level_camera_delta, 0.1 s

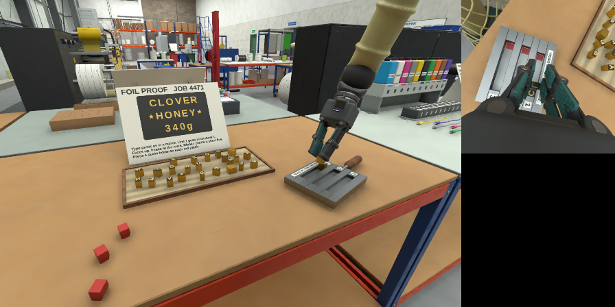R 258 266 569, -42 84 -35, -64 0 77, 20. Base. Camera 1210, 0 43 90, 100 0 0

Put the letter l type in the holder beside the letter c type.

R502514501500500499490 B500500500
